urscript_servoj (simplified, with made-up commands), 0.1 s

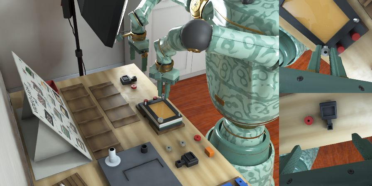R joints 31 90 -31 137 110 -98 -104, 343 -365 103, 1 -1 -100, 3 -100 1, 108. L joints 120 -21 -118 93 125 -66 155, 335 -135 72, 0 1 -100, 53 -85 -1, 18. Torso joints 237. Base. Camera 869 811 825, -34 -75 -57, -91 42 -1
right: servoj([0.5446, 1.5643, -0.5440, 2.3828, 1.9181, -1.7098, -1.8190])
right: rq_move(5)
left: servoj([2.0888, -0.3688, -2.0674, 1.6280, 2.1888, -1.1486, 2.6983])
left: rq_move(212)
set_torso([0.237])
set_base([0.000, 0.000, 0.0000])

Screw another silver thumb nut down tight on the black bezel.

right: servoj([0.5448, 1.5633, -0.5438, 2.3822, 1.9187, -1.7113, -1.8186])
left: servoj([2.0791, -0.3716, -2.0779, 1.6258, 2.1751, -1.1406, 2.6997])
left: rq_move(231)
set_base([0.000, 0.000, 0.0001])
